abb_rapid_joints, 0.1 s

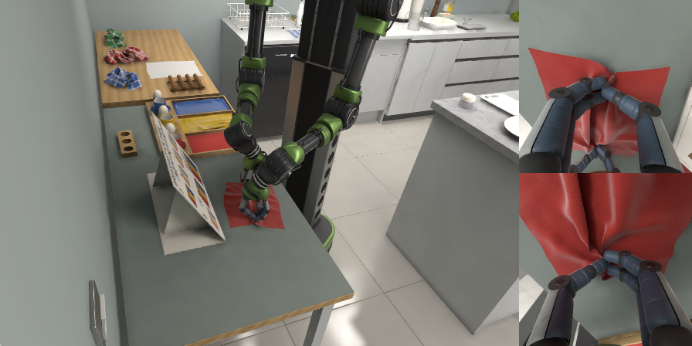R joints -27 5 82 37 -95 79, 406 16 815, 2 -3 -100, 63 -78 3, 0, tips 0 -5 141, 12 6 143, -12 7 144. L joints -7 7 80 30 -61 127, 541 118 817, -2 3 -100, 62 -78 -4, 0, tips 0 3 140, 12 -7 144, -12 -5 143. Torso joints 725. Base. Camera 1334 584 1685, -69 -40 -60, -55 83 8
T_ROB_R: MoveAbsJ [-27.3,5.2,81.7,37.2,-95.0,78.9], vmax, fine, tool0;
T_ROB_R: g_MoveTo 0.0;
T_ROB_R: Set_thumb [0.0,-4.8,140.5];
T_ROB_R: Set_index [11.5,6.3,143.5];
T_ROB_R: Set_middle [-11.5,6.9,143.7];
T_ROB_L: MoveAbsJ [-7.3,7.2,79.5,29.5,-61.0,127.1], vmax, fine, tool0;
T_ROB_L: g_MoveTo 0.0;
T_ROB_L: Set_thumb [0.0,3.0,140.3];
T_ROB_L: Set_index [11.5,-7.3,144.2];
T_ROB_L: Set_middle [-11.5,-4.9,143.3];
Set_torso [725.4];
Set_base [0.0,0.0,0.0];

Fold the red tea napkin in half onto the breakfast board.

T_ROB_R: MoveAbsJ [-27.3,5.0,83.2,37.3,-96.0,79.7], vmax, fine, tool0;
T_ROB_R: Set_thumb [0.0,8.3,133.3];
T_ROB_R: Set_index [11.5,-4.7,138.2];
T_ROB_R: Set_middle [-11.5,-5.4,138.3];
T_ROB_L: MoveAbsJ [-7.2,6.8,81.1,29.2,-62.1,127.8], vmax, fine, tool0;
T_ROB_L: Set_thumb [0.0,-9.8,133.0];
T_ROB_L: Set_index [11.5,5.6,138.3];
T_ROB_L: Set_middle [-11.5,5.9,138.3];
Set_base [0.1,0.0,0.0];
